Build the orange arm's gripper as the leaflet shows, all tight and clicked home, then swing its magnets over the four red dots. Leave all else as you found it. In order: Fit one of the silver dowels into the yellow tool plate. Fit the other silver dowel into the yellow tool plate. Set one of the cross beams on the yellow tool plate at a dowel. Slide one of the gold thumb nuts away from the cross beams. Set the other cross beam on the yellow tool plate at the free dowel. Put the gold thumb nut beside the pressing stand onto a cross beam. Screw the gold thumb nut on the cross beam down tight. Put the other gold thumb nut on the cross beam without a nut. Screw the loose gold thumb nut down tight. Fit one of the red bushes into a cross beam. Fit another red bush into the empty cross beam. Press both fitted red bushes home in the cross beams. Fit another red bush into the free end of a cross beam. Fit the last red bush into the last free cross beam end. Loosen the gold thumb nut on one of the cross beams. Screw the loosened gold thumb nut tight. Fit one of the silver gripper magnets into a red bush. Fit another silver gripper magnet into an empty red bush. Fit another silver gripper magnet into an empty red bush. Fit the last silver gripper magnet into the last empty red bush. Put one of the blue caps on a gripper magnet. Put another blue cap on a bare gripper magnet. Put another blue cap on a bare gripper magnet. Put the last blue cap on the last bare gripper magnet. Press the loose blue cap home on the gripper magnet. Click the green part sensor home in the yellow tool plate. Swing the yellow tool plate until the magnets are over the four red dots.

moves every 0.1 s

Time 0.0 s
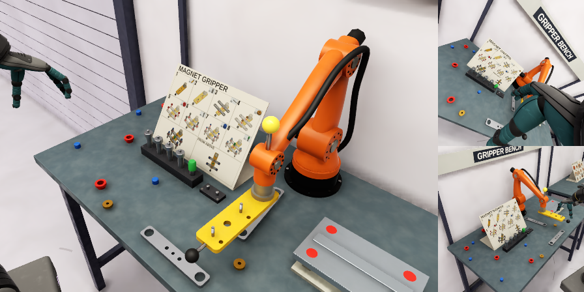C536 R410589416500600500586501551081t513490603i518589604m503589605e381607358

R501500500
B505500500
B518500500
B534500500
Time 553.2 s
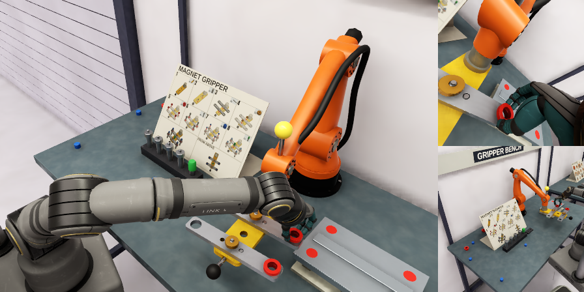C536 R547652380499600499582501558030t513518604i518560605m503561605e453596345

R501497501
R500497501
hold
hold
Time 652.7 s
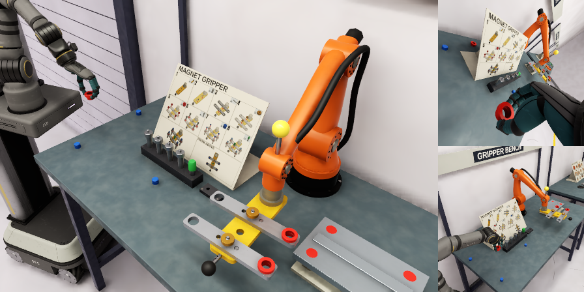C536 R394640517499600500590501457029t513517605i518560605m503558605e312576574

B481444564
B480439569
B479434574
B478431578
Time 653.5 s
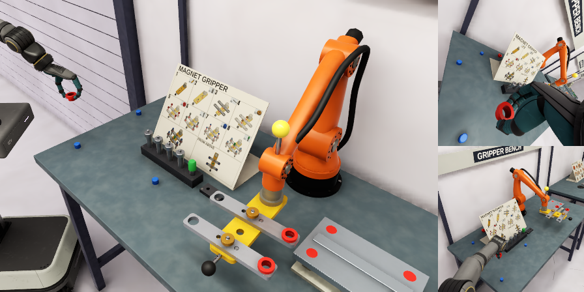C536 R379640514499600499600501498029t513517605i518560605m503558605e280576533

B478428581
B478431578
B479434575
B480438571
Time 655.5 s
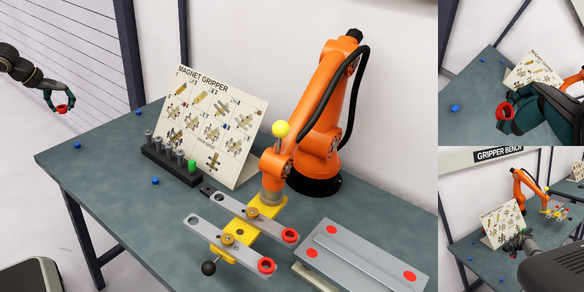C536 R382640492500600499590501544029t513517605i518559605m503558605e286576463

B524441500
B526437500
B527433500
B527430500
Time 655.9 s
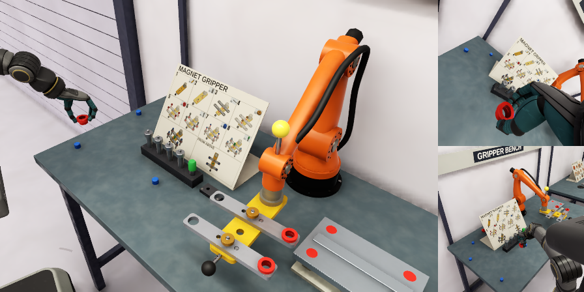C536 R404640476500600499590501544029t513517605i518559605m503558605e307576447

B528429500
B528429500
B528431500
B527433500
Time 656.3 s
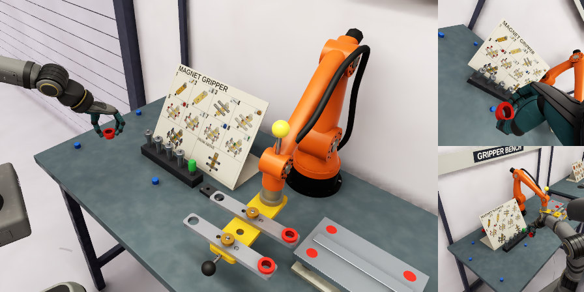C536 R429640458499600499590501544029t513517605i518559605m503558605e332576429

B526436501
B524439501
B522444500
B519450500
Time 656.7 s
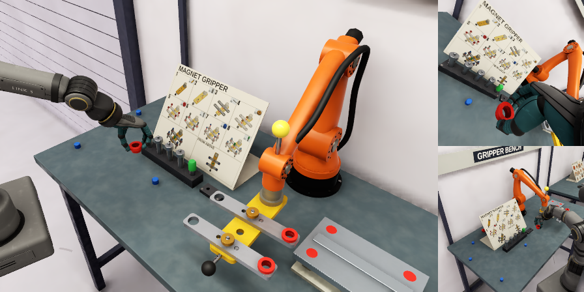C536 R450640442499600499590501544029t513517605i518559605m503558605e354576414

B517458500
B514465500
B511473500
B508481500
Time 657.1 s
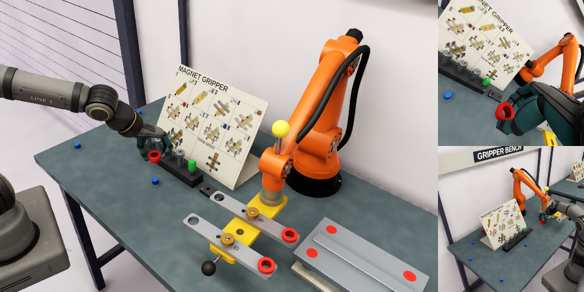C536 R464640433499600499590501544029t513517605i518559605m503558605e367576404

B504489500
hold
hold
hold
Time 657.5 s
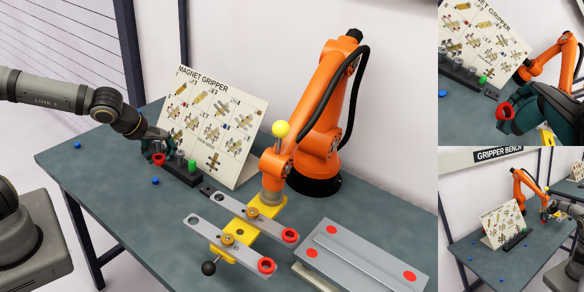C536 R466640431499600499590501544029t513517605i518559605m503558605e369576403

hold
hold
R505500497
R510501495
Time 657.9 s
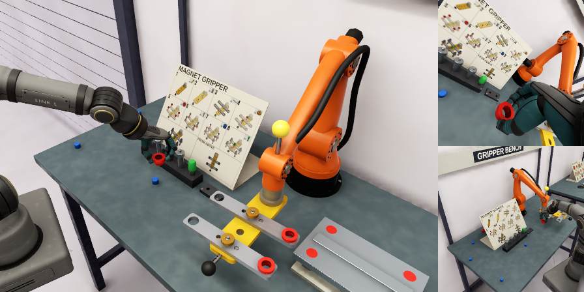C536 R466640431499600499590501544029t513517605i518559605m503558605e369576403

R518501491e517498494
R524502488
R529502486
R532502484500501500500
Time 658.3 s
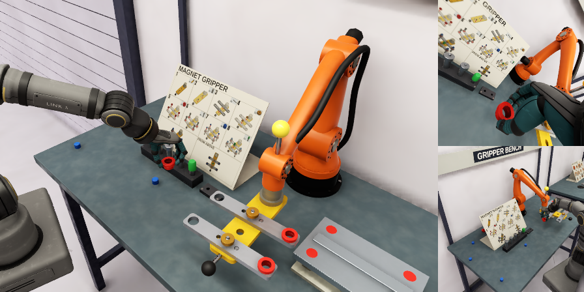C536 R472641428499600499590501544029t513517605i518559605m503558605e377575399

R533502483
R534500482
R535499483
R535499483
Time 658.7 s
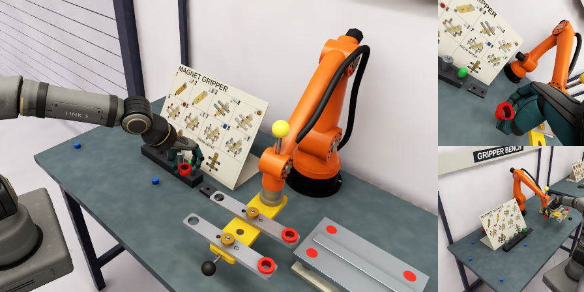C536 R485641421499600499590501544029t513517605i518559605m503558605e389576387

R534501483499501500500
R534502483
R534502484
R533502484
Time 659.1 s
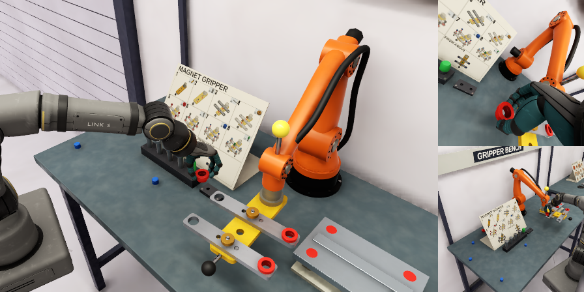C536 R495641416498600498590502543029t513517605i518559605m503557605e400580380

R531508485e530518483
R528514486
R521519490
R513520494
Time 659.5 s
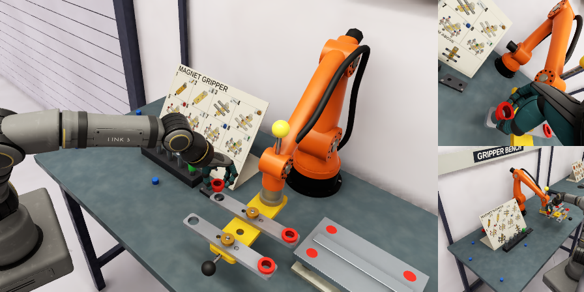C536 R505646411498600498590502543029t513517605i518559605m503557605e409586375

R506517498
R501513499
R500508499
hold
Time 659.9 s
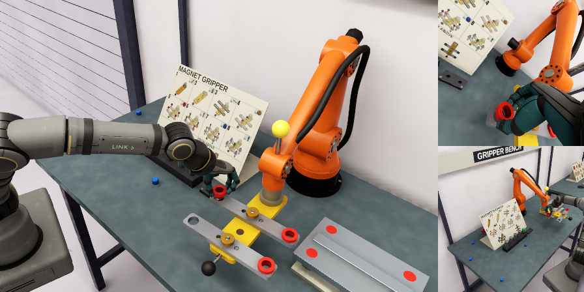C536 R506650411499600498590502543029t513517605i518559605m503557605e411588374

hold
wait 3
R500501501
R500502501
R500503501
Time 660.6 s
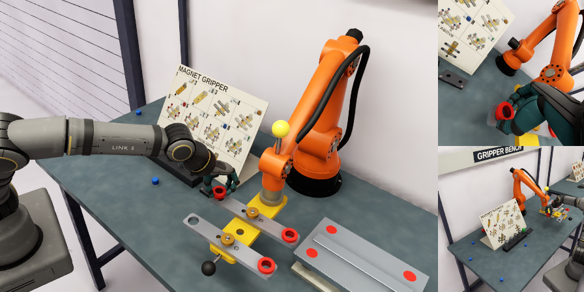C536 R506651411499600498590502543029t513517605i518559605m503557605e411588374

Rt500510498i499494499m501497499
hold
hold
hold
hold
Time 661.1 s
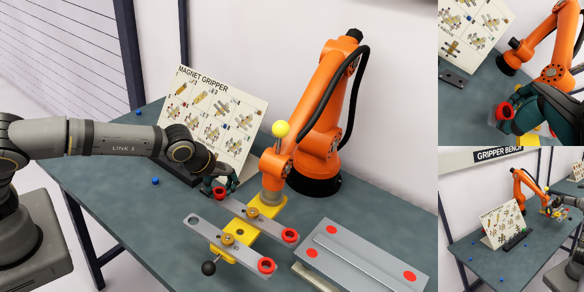C536 R505651411499600498590502543029t513517605i517560605m504558605e411588374

R501501499t500506499i500495500m500498500
hold
R501502499
Ri500495499m500498499
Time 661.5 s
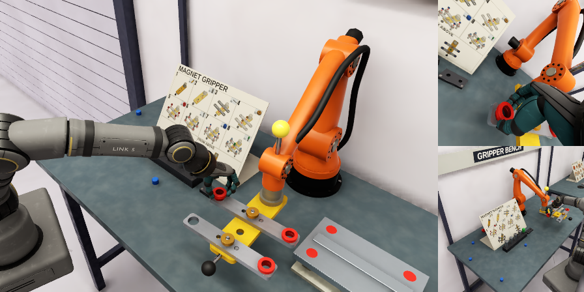C536 R506651411499600498590502543029t512517605i517560606m504558605e411588374

hold
hold
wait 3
R500501500
R500503500
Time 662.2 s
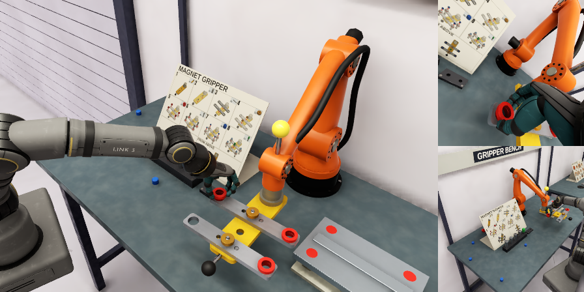C536 R506652411499600498590502543029t512517605i518560606m504558605e412588374

hold
R501503500
hold
hold
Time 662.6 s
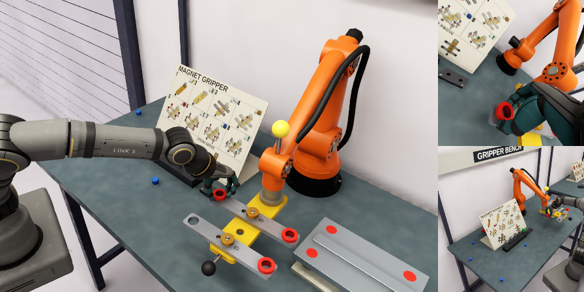C536 R506653411499600498590502543029t512517605i518560606m504558605e412588374

R500500500
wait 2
Rt501505499i500497499m500499500
Rt500502500i500499500
Rt500499500i500501500m500501500
Rt500499500i500501500m500501500
Rt500498500i500502500m500502500
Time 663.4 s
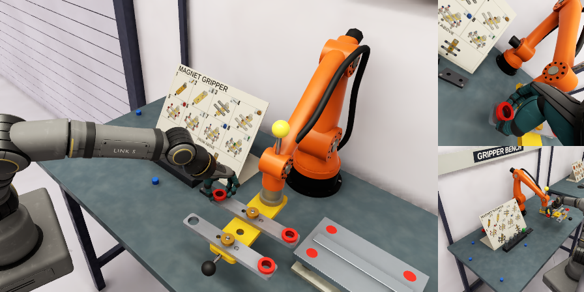C536 R506653411499600498590502543032t512515605i518561606m503559605e412588374

Rt500497500i500503500m500503500
Rt500495500i500506500m500507500
Ri500506500m500508500
Rm500506500
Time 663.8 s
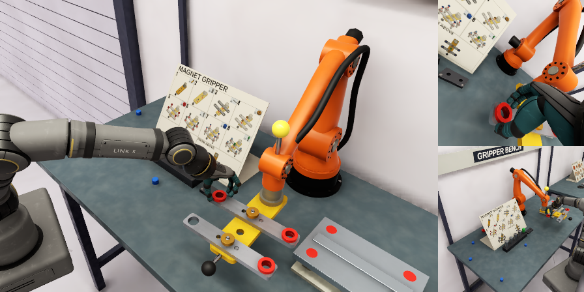C536 R506653411499600498590502543041t512512605i518566606m503565605e412588374

Rt500499500
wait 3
R500498500
R500496500
R500492501
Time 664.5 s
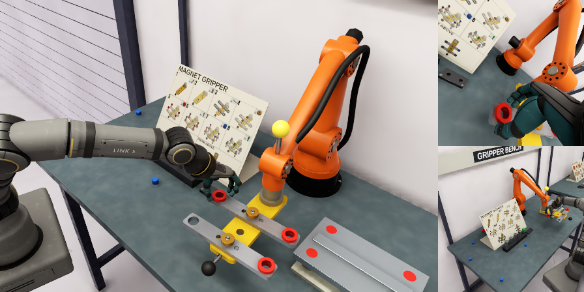C536 R506652411499600498590502543045t512510605i518568606m503568605e412588374

R500490501
R499490501
R498492501
R498494501501500500500
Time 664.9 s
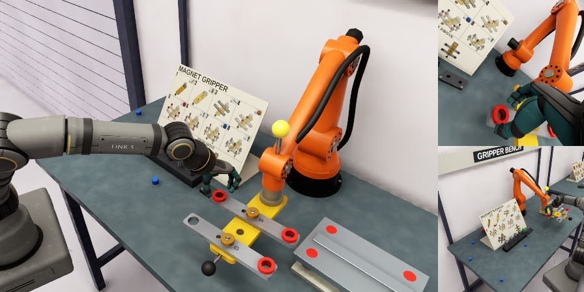C536 R505650411499600498590502543045t512510605i518568606m503568605e411587374

R498496502
hold
hold
hold
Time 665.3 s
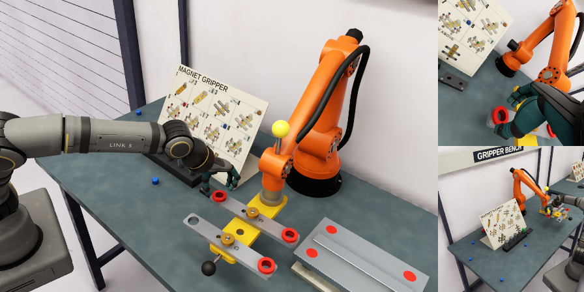C536 R505648412499600499590501543045t512510605i518568606m503568605e410587374

hold
Rt500506500i500494500m500494500
R500501500t500512500i500489500m500489500
Rt500513500i500488500m500488500
Rt500509500i500494500
